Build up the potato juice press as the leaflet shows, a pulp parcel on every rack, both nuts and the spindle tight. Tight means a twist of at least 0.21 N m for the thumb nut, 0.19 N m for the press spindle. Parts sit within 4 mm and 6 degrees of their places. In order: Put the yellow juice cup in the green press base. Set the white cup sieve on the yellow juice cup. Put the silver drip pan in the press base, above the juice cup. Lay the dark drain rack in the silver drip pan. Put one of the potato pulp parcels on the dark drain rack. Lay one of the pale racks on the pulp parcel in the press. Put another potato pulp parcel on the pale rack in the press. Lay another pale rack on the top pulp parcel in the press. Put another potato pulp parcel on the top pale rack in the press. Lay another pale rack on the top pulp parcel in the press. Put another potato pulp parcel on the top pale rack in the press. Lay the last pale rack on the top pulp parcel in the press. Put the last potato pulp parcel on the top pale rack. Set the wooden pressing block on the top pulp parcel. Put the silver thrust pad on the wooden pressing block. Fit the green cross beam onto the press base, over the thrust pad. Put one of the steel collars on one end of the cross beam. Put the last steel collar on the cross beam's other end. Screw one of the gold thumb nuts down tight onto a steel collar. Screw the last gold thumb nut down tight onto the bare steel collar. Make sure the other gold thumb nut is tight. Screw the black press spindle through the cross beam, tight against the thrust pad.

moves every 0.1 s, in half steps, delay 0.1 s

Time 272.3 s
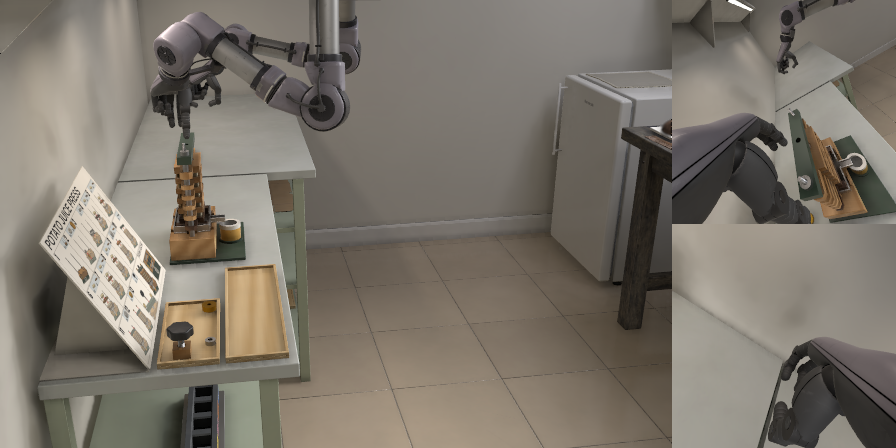C522 R404628802500600499400500496016t516525608i523568610m505543574r489540566l473538559e506589787 L414607666499600502539502408080t516500624i525406626m505402625r489460566l473462559e495590636

Lt499489500i499510500m500511500
Lt500489500i499511500m500511500
Lt500496500i499510500m500510500
Lt500497500i500505500m500510500
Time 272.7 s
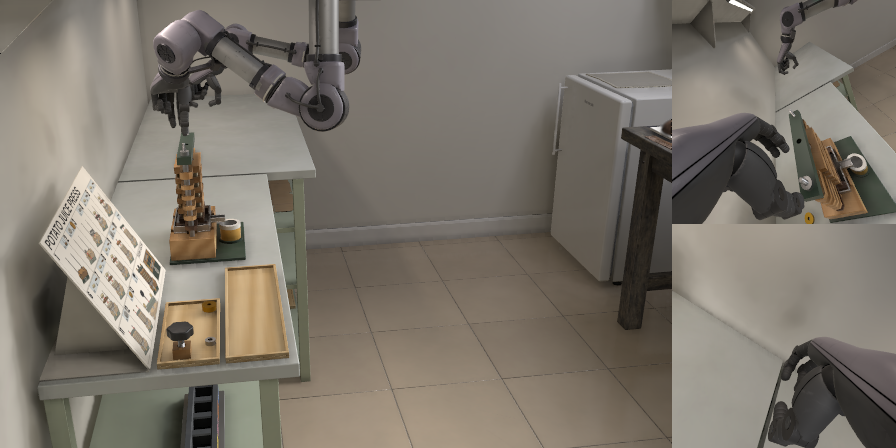C522 R404628802500600499400500496016t516525608i523568610m505543574r489540566l473538559e506589787 L414607666499600502539502408053t515486624i524419626m505416625r489460566l473462559e494590635

Lt500498500i500503500m500505500 B500504504
Lt500497500m500504500 B500511512
Lt500499500i500502500 B499520521
Lt500493499i500505499m500505499r500500498l500500499 B498530531
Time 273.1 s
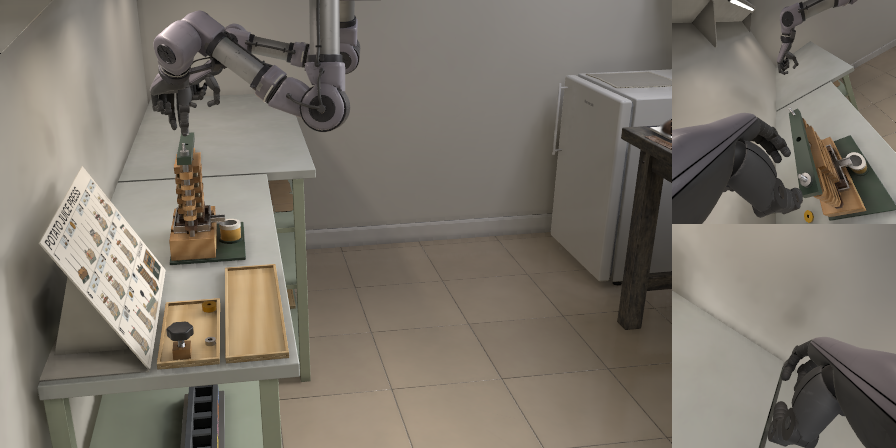C522 R402628799500600499400500495016t516525608i523568610m505543574r489540566l473538559e505589786 L415607664499600502540502408042t515482624i523425626m505425625r489460566l473462559e495590633

Lt500498500i500501500m500501500r500501500l500500501 B498538539
Li500499500m500499500r500500501l500500501 B497546548
L499498496r500500501 B496553554
B496558560
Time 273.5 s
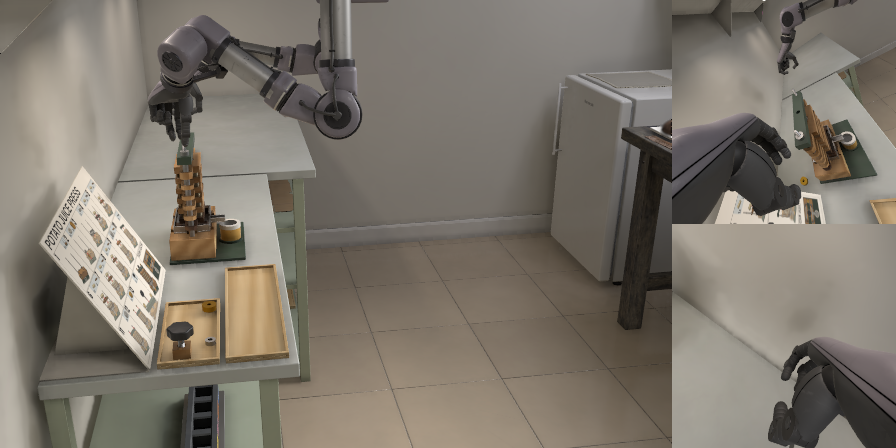C522 R392628772500600499401500484016t516525608i523568610m505543574r489540566l473538559e496589770 L419607639499600502550502413037t515479624i523427625m505427625r489460566l473462560e503590617

B495563565
B494566569
B494570573
B494571575
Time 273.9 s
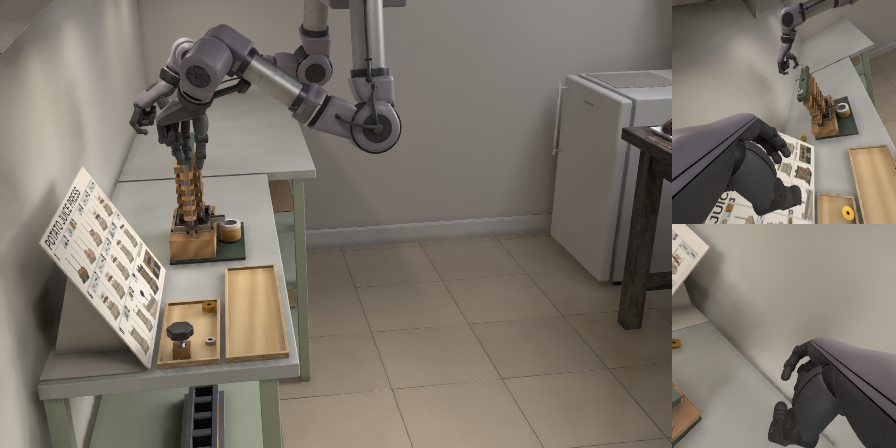C522 R382628723500600499406500466016t516525608i523568610m505543574r489540566l473538559e484589740 L434606597499600501565502424038t515480624i523426625m505426625r489460566l473462560e520590591

B493573576
B493572575
B493572575
B494569572
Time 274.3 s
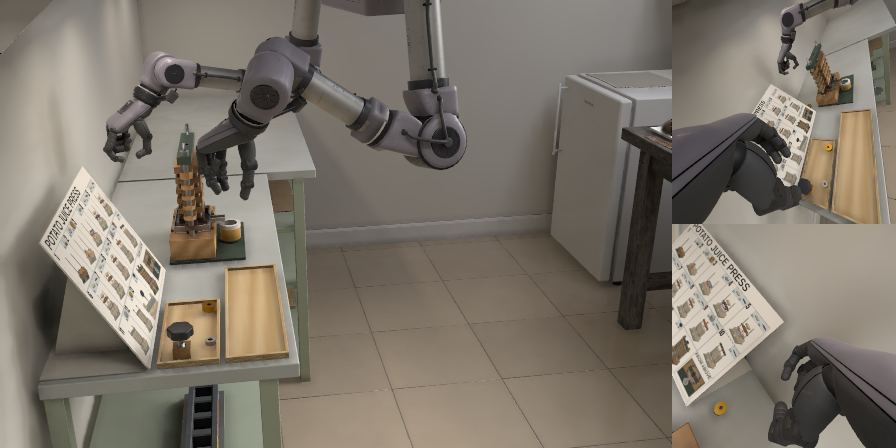C522 R383628665501600500416500446016t516525608i523568610m505543574r489540566l473538559e478589704 L460606553498600501580502440038t515480624i523426625m505426625r489460566l473462560e545590566

B495564567
B495559561
B496552555
B497546548
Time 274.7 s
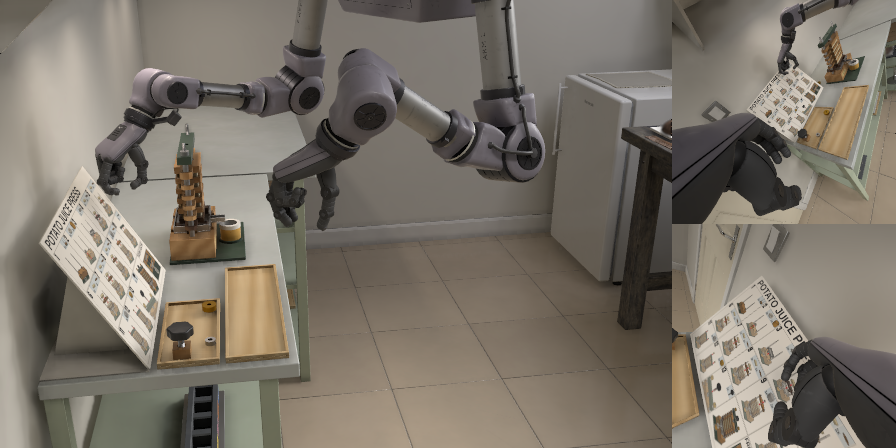C522 R394628613501600500428500431016t516525608i523568610m505543574r489540566l473538559e480589670 L492606519498600501590502457038t515480624i523426625m505426625r489460566l473462560e573590549

B498538540
B498531532
B499523524
B500513514
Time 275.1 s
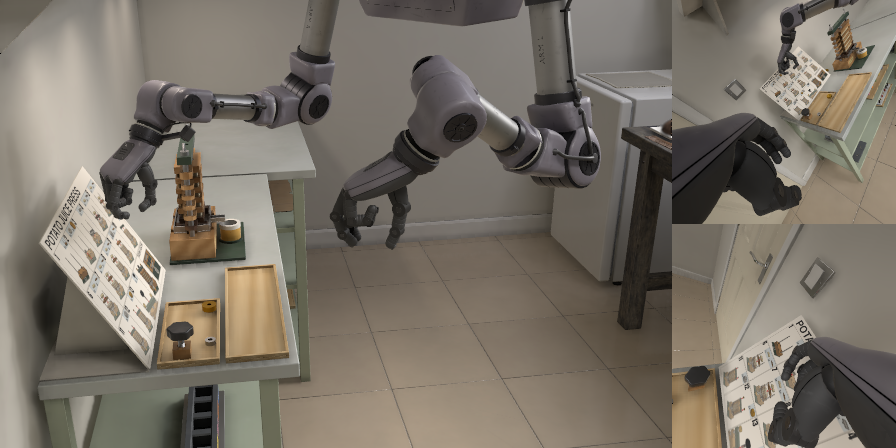C522 R406628582501600500437500422016t516525608i523568610m505543574r489540566l473538559e484589650 L515606501498600501595502468038t515480624i523426625m505426625r489460566l473462560e592590541

hold
hold
hold
hold
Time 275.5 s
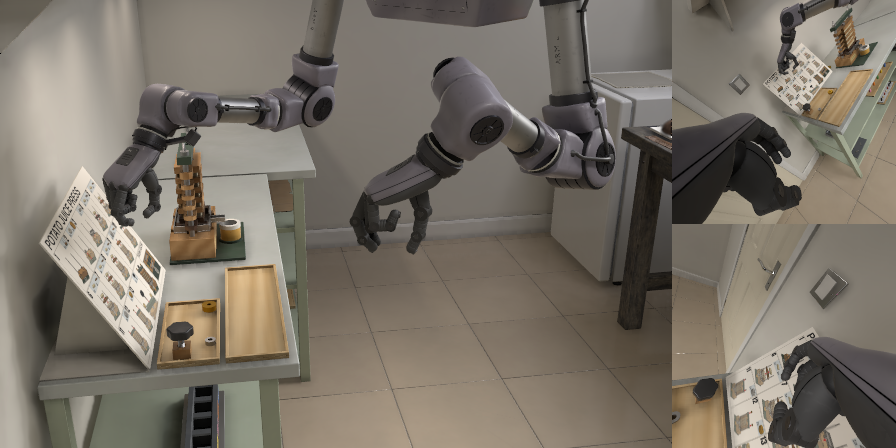C522 R409628577501600500439500421016t516525608i523568610m505543574r489540566l473538559e485589646 L520606498498600501596502471038t515480624i523426625m505426625r489460566l473462560e595590540

hold
R516524498500492500500
R534550495500482500500
R550572493500474500500
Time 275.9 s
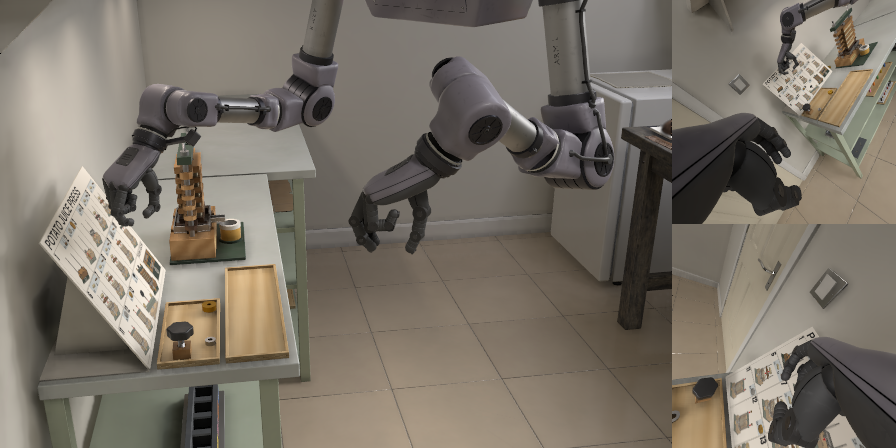C522 R409630577500600500441500420016t516525608i523568610m505543574r489540566l473538559e486589646 L519606498498600500596502471038t515480624i523426625m505426625r489460566l473462560e595590540

R554578492500472500500
R557582492500470500500
R557580492500470500500
R556582491500470500500
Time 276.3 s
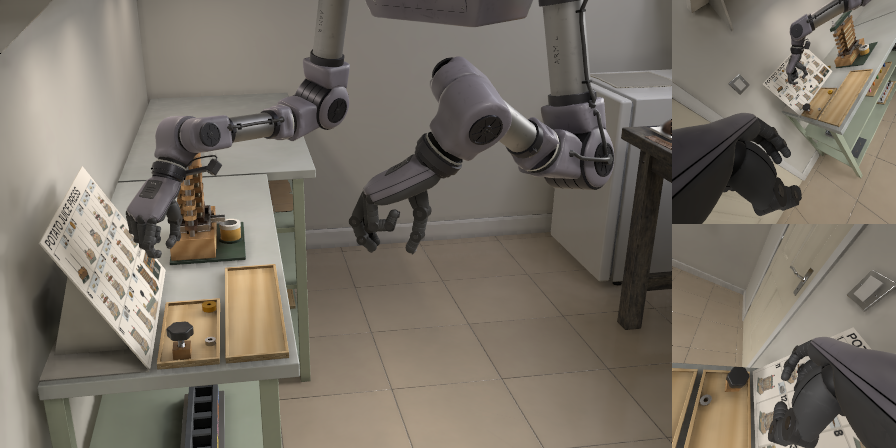C522 R420645575501600500458500409016t516525608i523568610m505543574r489540566l473538559e494590645 L520606498498600500596502471038t515480624i523426625m505426625r489460566l473462560e595590540

R557582490500470500500
R556580491498470501500
R554576492500472500500
R541560494500478500500
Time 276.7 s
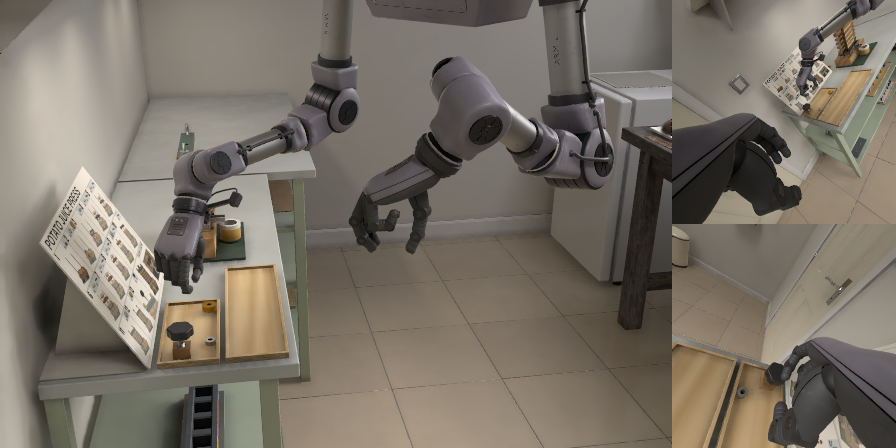C522 R432663573500600500479500402016t516525608i523568610m505543574r489540566l473538559e499591641 L520606498498600500596502471038t515480624i523426625m505426625r489460566l473462560e595590540

R528542494500484500500
R513522498
hold
R501500502
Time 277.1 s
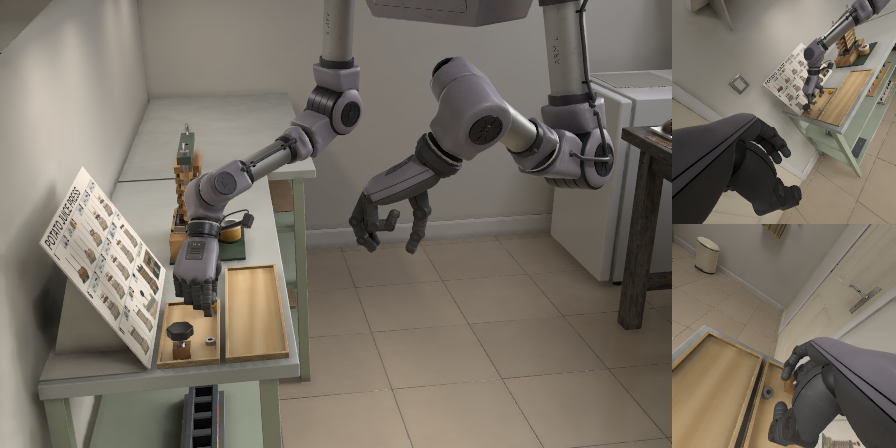C522 R439672572500600500490500400016t516525608i523568610m505543574r489540566l473538559e500592638 L520606498498600500596502471038t515480624i523426625m505426625r489460566l473462560e595590540

hold
hold
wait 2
R498500501500498500500
hold
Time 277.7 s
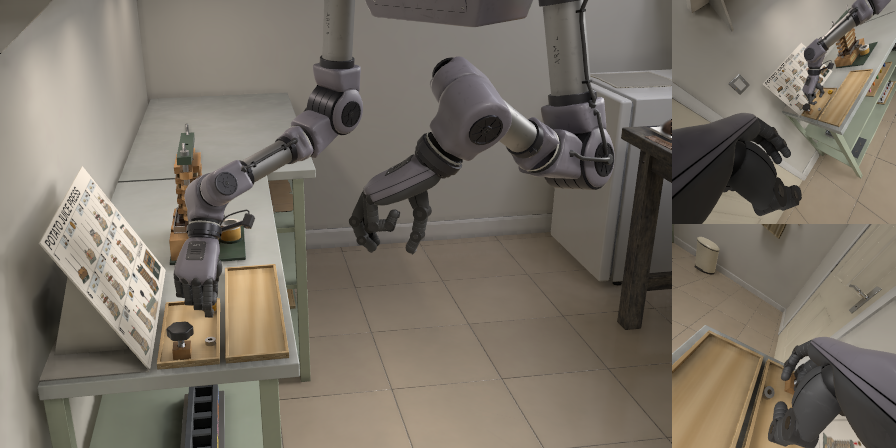C522 R439672572500600500490500400016t516525608i523568610m505543574r489540566l473538559e500592638 L520606498498600500596502471038t515480624i523426625m505426625r489460566l473462560e595590540

hold
R500500500
hold
R497512500
R493532500
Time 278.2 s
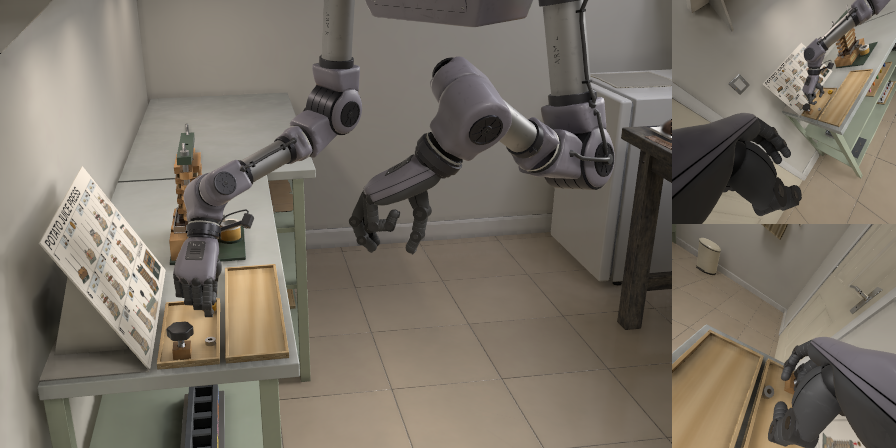C522 R439672573500600500491500400016t516525608i523568610m505543574r489540566l473538559e499592638 L520606498498600500596502471038t515480624i523426625m505426625r489460566l473462560e595590540

R493546500
R494546499
R497540500
R500528500
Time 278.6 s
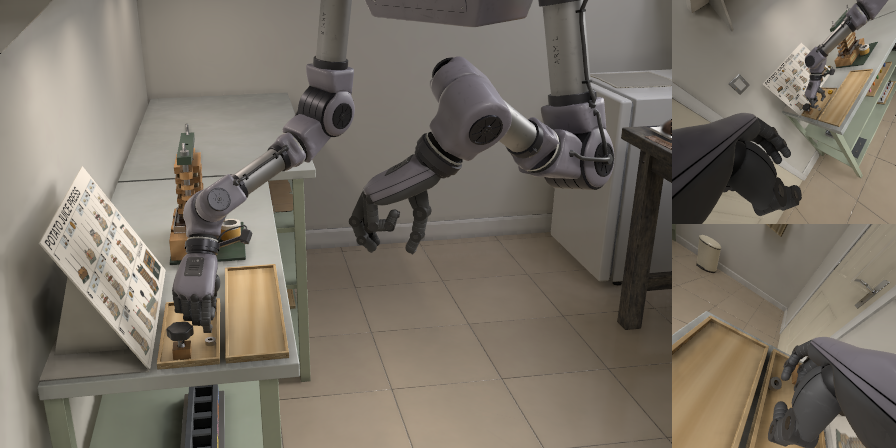C522 R437682573500600500491500400016t516525608i523568610m505543574r489540566l473538559e495592634 L520606498498600500596502471038t515480624i523426625m505426625r489460566l473462560e595590540

R500518500
R500512500
R500510500
R500508500
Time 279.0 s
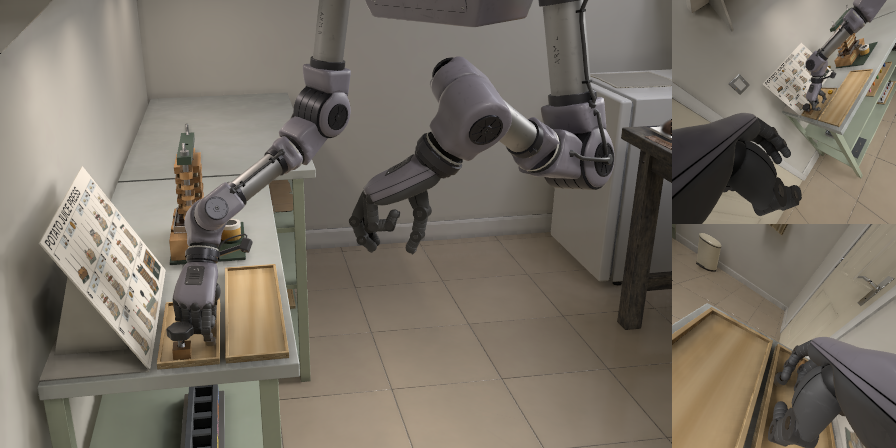C522 R437685573500600500491500400016t516525608i523568610m505543574r489540566l473538559e493592632 L519606498498600500596502471038t515480624i523426625m505426625r489460566l473462560e595590540

R501506502
R499504506i500501501
R498504511
R496504518i500502502
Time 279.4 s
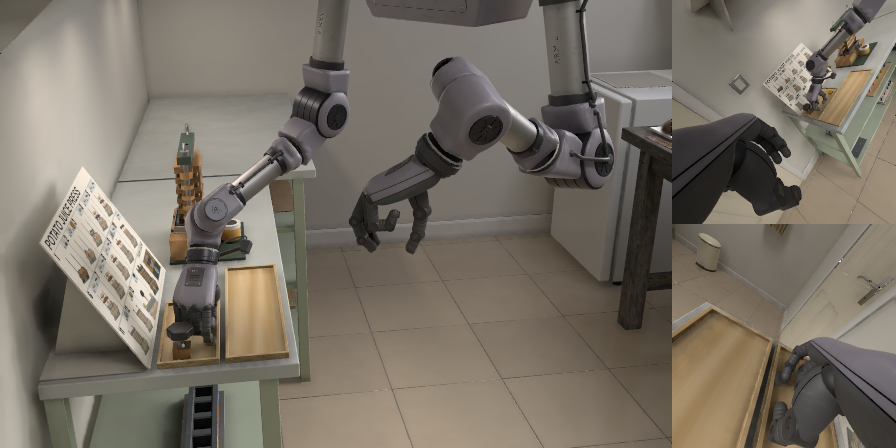C522 R437686573500600500491500400016t516525608i523568609m505543574r489540566l473538559e493591632 L520606498498600500596502471038t515480624i523426625m505426625r489460566l473462560e595590540

R495504524
R493504528
R491504532
R493506530
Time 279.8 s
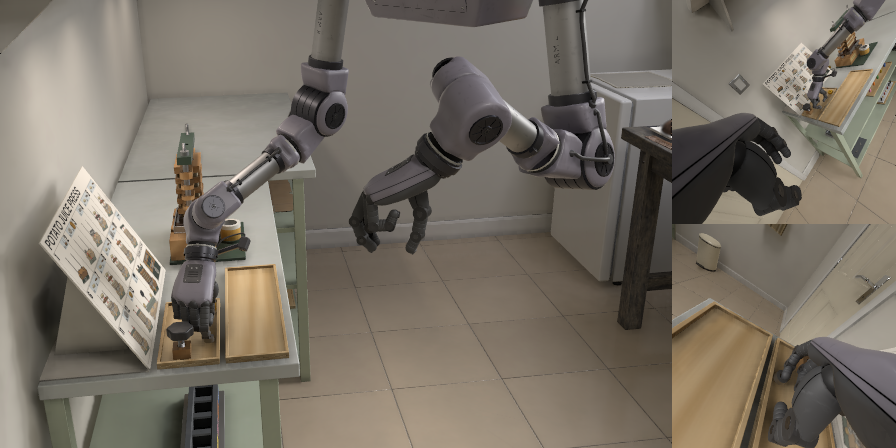C522 R435686576500600500491500400017t516525608i523569609m505543574r489540566l473538559e492591635 L519606498498600500596502471038t515480624i523426625m505426625r489460566l473462560e595590540

R495506526
R496506521i500500502
R499502516
R500496510
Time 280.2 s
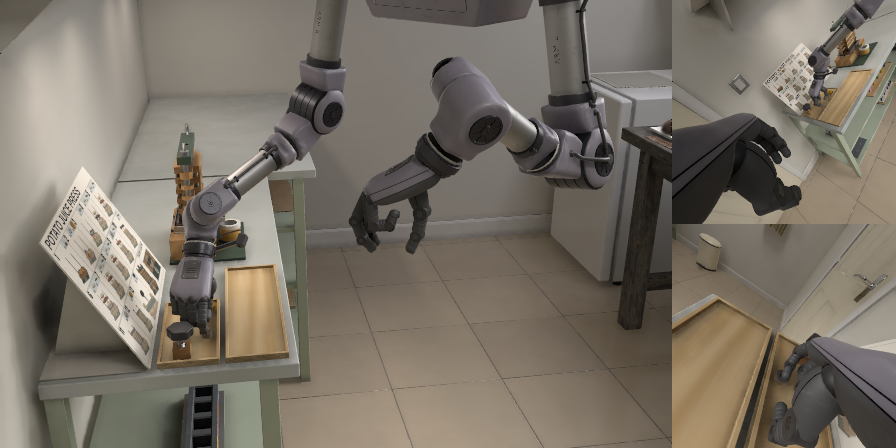C522 R434686580500600499491499400017t516524608i523569609m505543574r489540566l473538559e491591638 L519606498498600500596502471038t515480624i523426625m505426625r489460566l473462560e595590540

R502494499
R503496480
R503498468i500499499
R503500470
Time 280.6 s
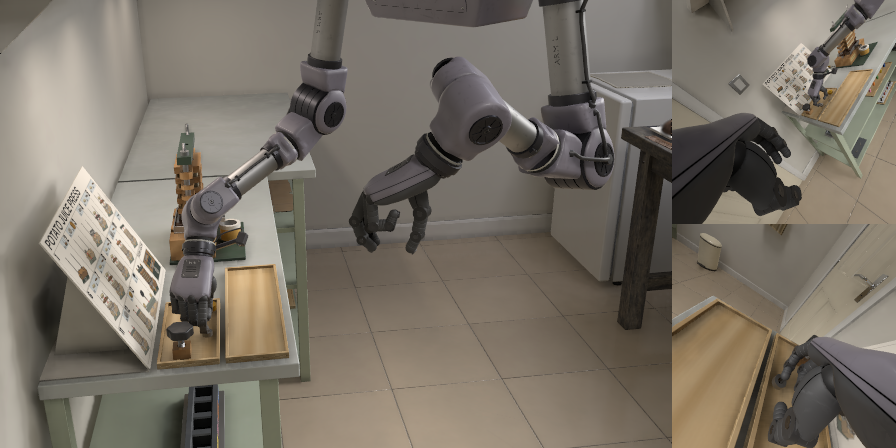C522 R435685579500600500491500400017t516524608i523569611m505543574r489540566l473538559e491591637 L519606498498600500596502471038t515480624i523426625m505426625r489460566l473462560e595590540

R501500482
R500500490
hold
hold
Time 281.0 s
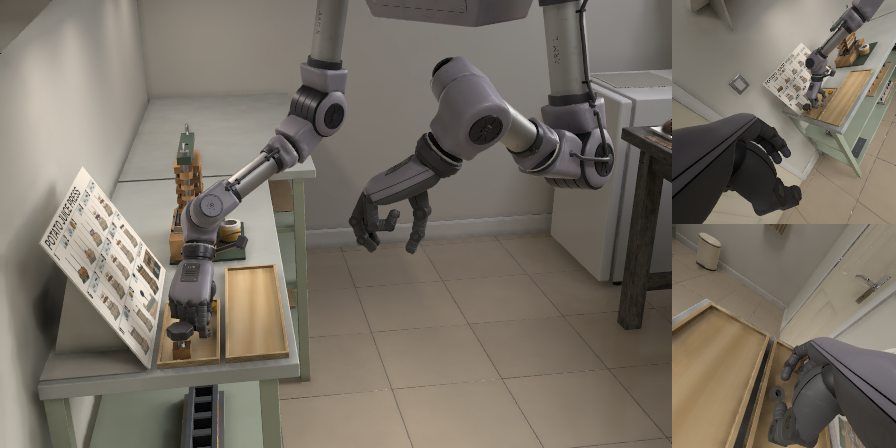C522 R435685575500600500491500400017t516524608i523568610m505543574r489540566l473538559e491591634 L520606498498600500596502471038t515480624i523426625m505426625r489460566l473462560e595590540

hold
R502506499
R505512496
R502514496
R500514497500502500500
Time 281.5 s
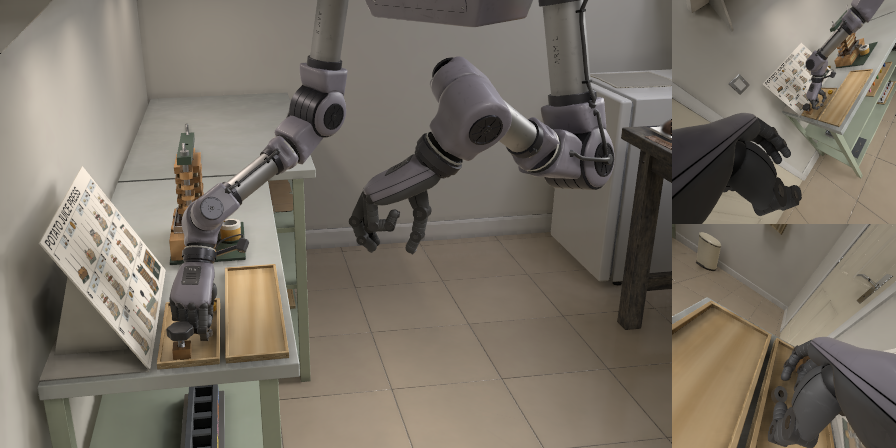C522 R435686574500600500491500400017t516524608i523568610m505543574r489540566l473538559e491591633 L520606498498600500596502471038t515480624i523426625m505426625r489460566l473462560e595590540

hold
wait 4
R501502502i500501500
Rt500503500i500497500
Rt500504500i500495500
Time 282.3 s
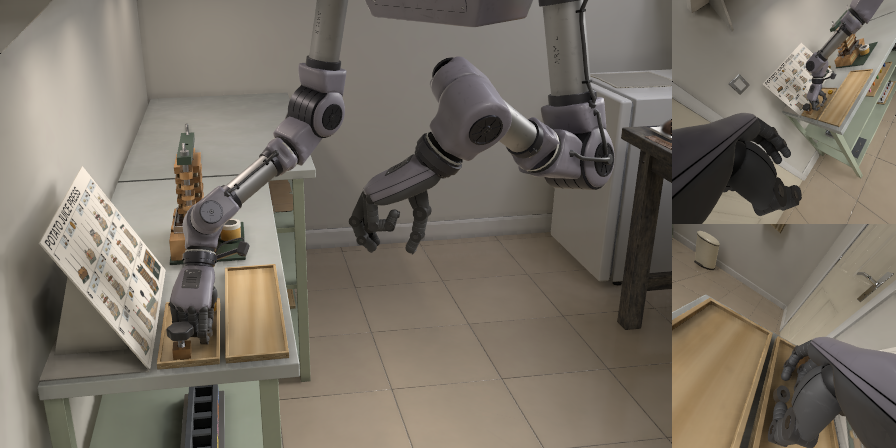C522 R435688574500600500490500400017t516525608i523568610m505543574r489540566l473538559e490591632 L519606498498600500596502471038t515480624i523426625m505426625r489460566l473462560e595590540

Rt500504500
R500502500i500495500
Rt500502500i500495500
R500502500t500502500i500495500
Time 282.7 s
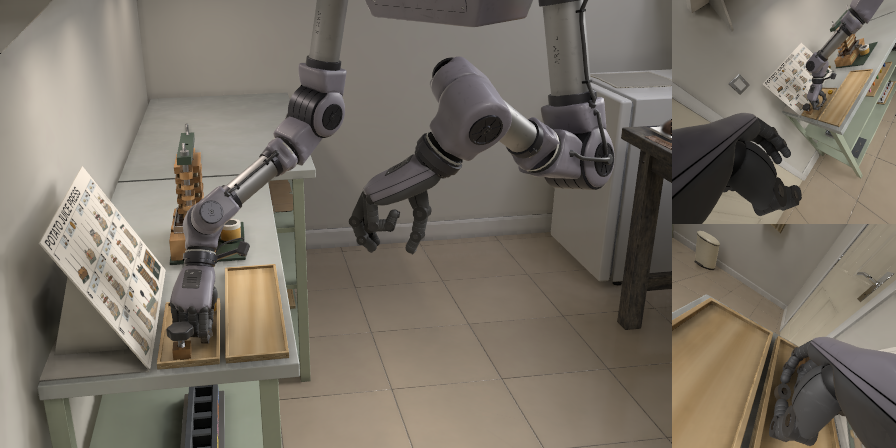C522 R435688574500600500490500400010t516529608i522563609m505543574r489540566l473538559e490591632 L519606498498600500596502471038t515480624i523426625m505426625r489460566l473462560e595590540

Rt500503500i500498500
Rt500501499i500498499m500500499r500500499
Rt501504498i500495497m500500497r500500497l500500498
Rt501507497i500492496
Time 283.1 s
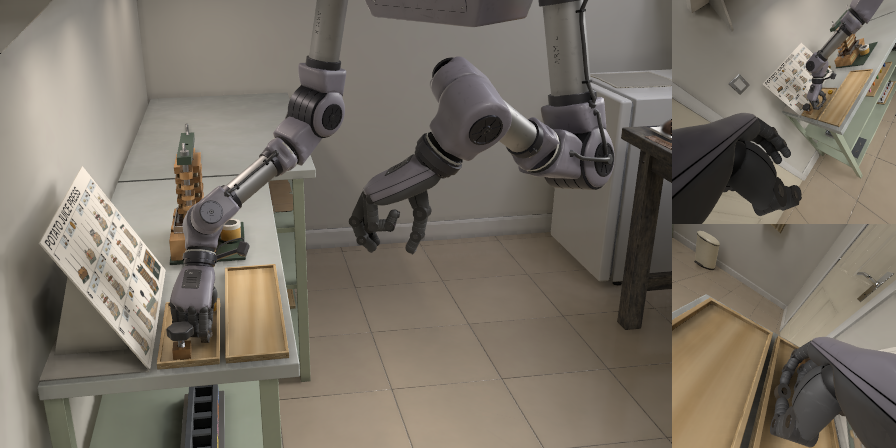C522 R435688574500600500490500400007t516530608i522560609m505543574r489540566l473538559e490591632 L519606498498600500596502471038t515480624i523426625m505426625r489460566l473462560e595590540

R500500500m500500497r500500497l500500497
Rt501509498i499492497m500500497r500500497
Rm500500497r500500497l500500498
Rt501509497i499491496m500500497r500500497l500500498
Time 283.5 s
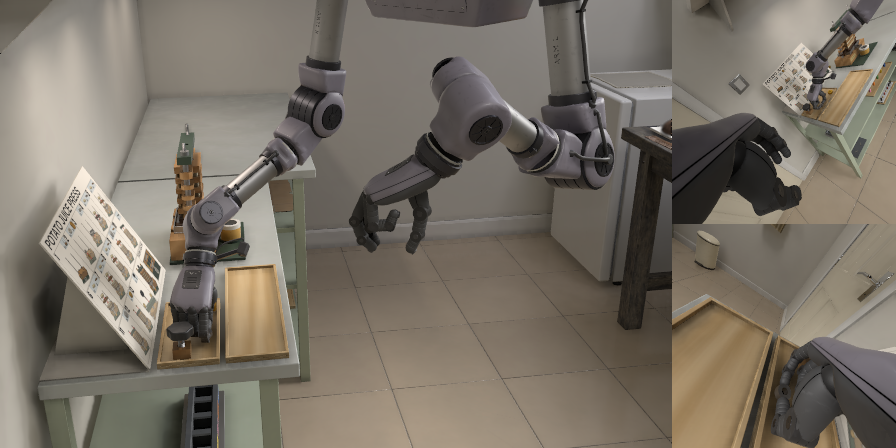C522 R435688574500600500490500400006t515530608i522559609m505544570r489540562l473538556e490591632 L520606498498600500596502471038t515480624i523426625m505426625r489460566l473462560e595590540

Rm500500497r500501497l500500498
R500496500 L502518499500502500500
R500488500t502509497m500500497r500501498l500501498 L504550495500506500500
R500480500 L507582492500510500500
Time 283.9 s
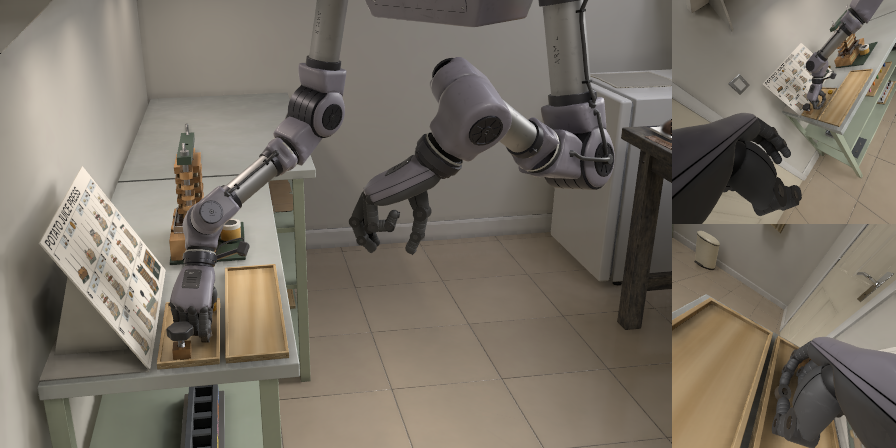C522 R435688574500600500490500400005t514531608i522559609m505544566r488541558l473538554e490591632 L520607498498600500595502470038t515480624i523426625m505426625r489460566l473462560e595590540

R500474500 L510602490499512498500
R500456500m500501498r500501499l500501498 L510608490499512498500
R500430500500498500500 L510612490500512500500
R502408496499494498500 L510612490498512501500
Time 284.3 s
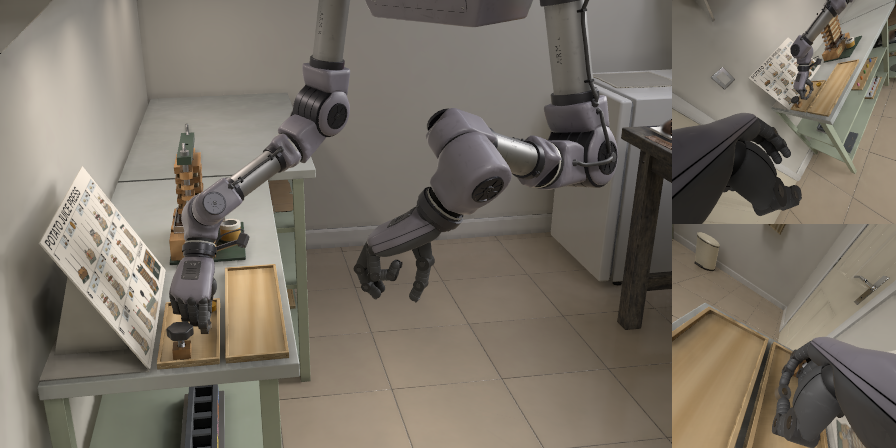C522 R435681574500600500490500400006t514531608i522559610m505544564r488542557l473539552e494591635 L521627496499600501593501463038t515480624i523426625m505426625r489460566l473462560e597590542

R503398490499488498500 L510610490497512500500
R503392488500486500500 L507608490497512500500
R504390485500484500500 L507610490499512498500
R506394485499482498500 L508594491499512498500
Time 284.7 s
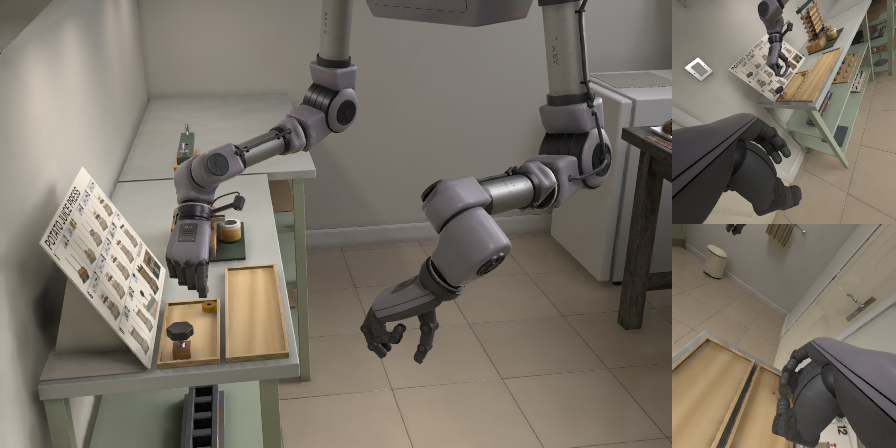C522 R436661573499600500497500400006t514531608i522559610m505545563r488542556l472539551e498591642 L523651494499600501589501454038t515480624i523426625m505426625r489460566l473462560e594591541

R506392485499482498500 L507572492497508500500
R506392485500482497500 L505544496498504501500
R506394485500482497500 L503520500500502500500
R504392485500482497500
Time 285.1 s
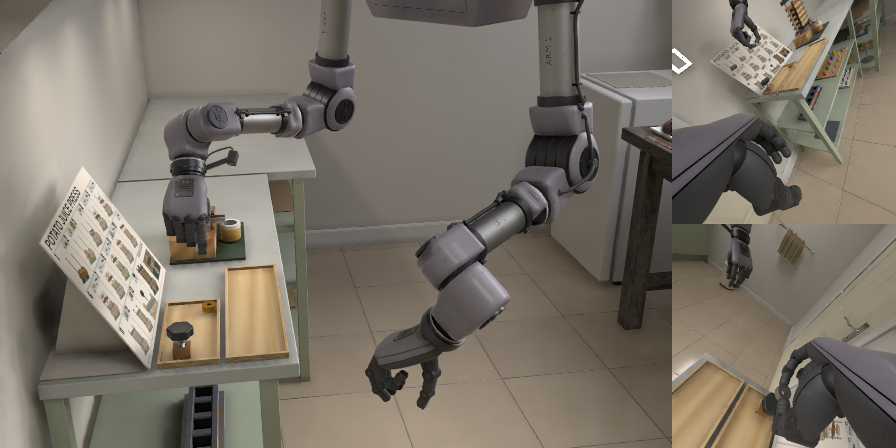C522 R437638570499600499509500400006t514531608i522558610m505545563r488542556l472539551e496591643 L525667493500600500586500449038t515480624i523426625m505426625r489460566l473462560e588591538

R504392485500482500500 L500498500
R505406486500486500500
R506424488500488497500
R501452492500492497500 L500500500
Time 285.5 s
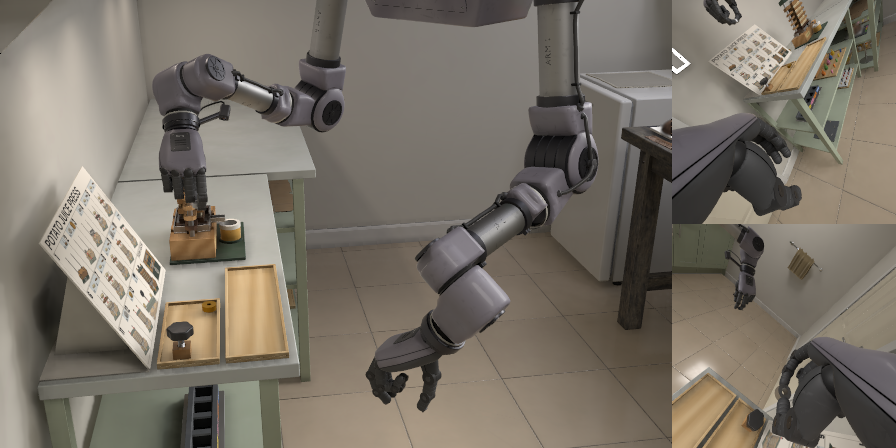C522 R438616567499600499521500402006t514531608i522558610m505545563r488542556l472539551e490590640 L525667493500600500586500448038t515480624i523426625m505426625r489460566l473462560e588591538

R499478496
Rt503509497r500501499l500501500
hold
hold
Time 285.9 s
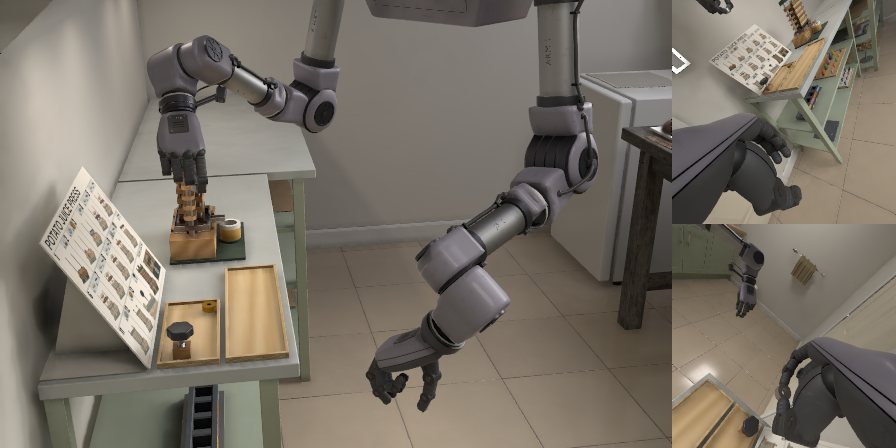C522 R439610566500600500524500403006t515531608i522559610m505545563r488543556l472540551e486590639 L525667493500600500586500449038t515480624i523426625m505426625r489460566l473462560e588591538

hold
hold
L497500500
hold
hold
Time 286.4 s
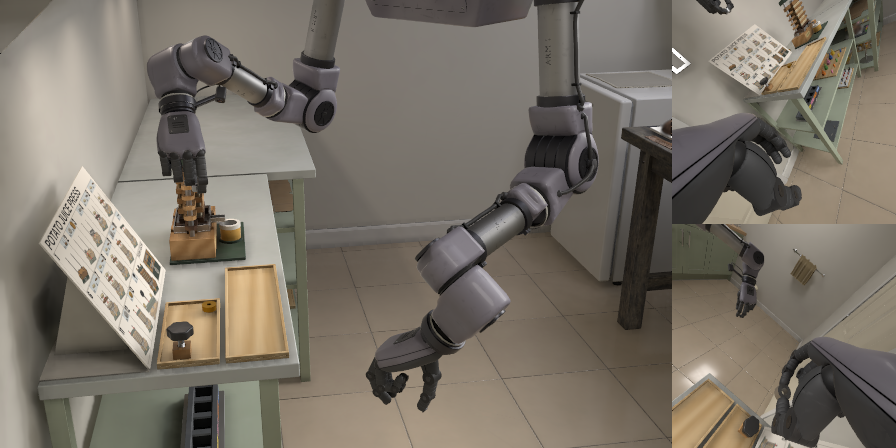C522 R439610566500600500524500403006t515531608i522559610m505545563r488543555l472540551e486590639 L525667493500600500586500449038t515480624i523426625m505426625r489460566l473462560e588591538

hold
B500499499
B500494493
B499484483
B499472470
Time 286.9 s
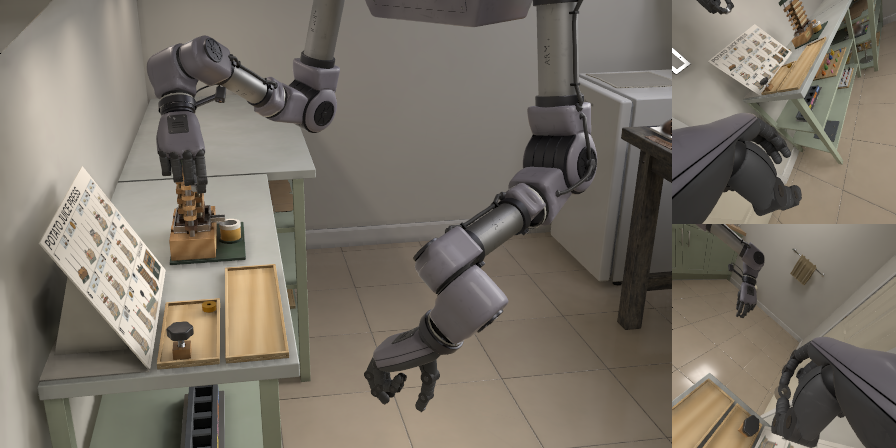C522 R438610567500600499524499403006t515531608i522559610m505545563r488543555l472540551e486590640 L524667493500600500585500448038t515480624i523426625m505426625r489460566l473462560e587591538

L496502505 B498461457
B497452447
B496445438
B495438431
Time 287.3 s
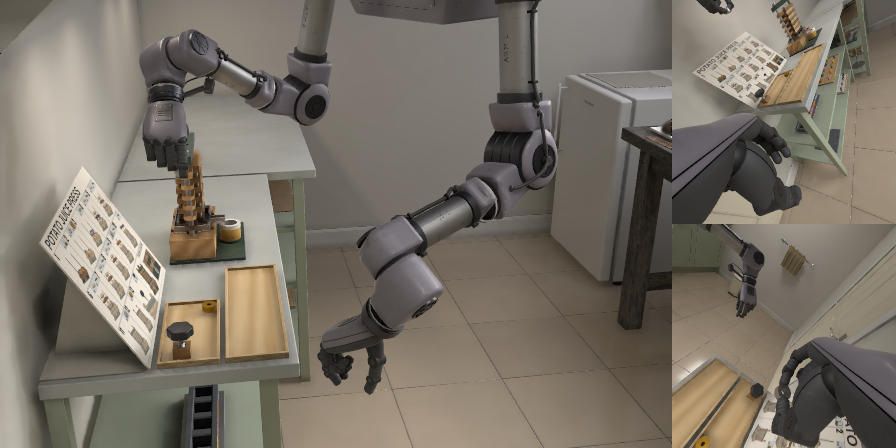C522 R426610591500600499512499401006t515531608i522559610m505545563r488543555l472540551e482590658 L502667508500600500579500439038t515480624i523426625m505426625r489460566l473462560e570591545

B495434427
B495431424
B494430422
B494432424
